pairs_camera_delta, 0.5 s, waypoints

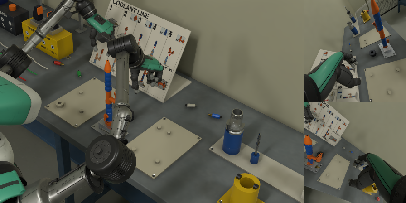R -25 -49 1548, -4 78 63, 70 -43 57, 44, tips 15 17 125, 23 76 126, 6 76 125, -10 41 66, -21 39 59. L -187 -193 1909, -3 79 62, -91 -28 31, 43, tips 15 -18 125, 24 -76 126, 6 -75 125, -10 -40 66, -22 -39 60. Camera 1249, 3 -79 -62

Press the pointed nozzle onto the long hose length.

R: position x=+0 y=+15 z=+9 rotation rx=-0.8 ry=+0.5 rz=+0.0 grip=-1 thumb thumb_x=+0 thumb_y=+0 thumb_z=+0 middle middle_x=+0 middle_y=+0 middle_z=+0 ring ring_x=+0 ring_y=+0 ring_z=-1 little little_x=+0 little_y=+0 little_z=+0 | L: position x=+0 y=+0 z=+0 thumb thumb_x=+0 thumb_y=+0 thumb_z=-1 index index_x=+0 index_y=+0 index_z=+0 middle middle_x=+0 middle_y=+0 middle_z=+0 little little_x=+0 little_y=+0 little_z=+0
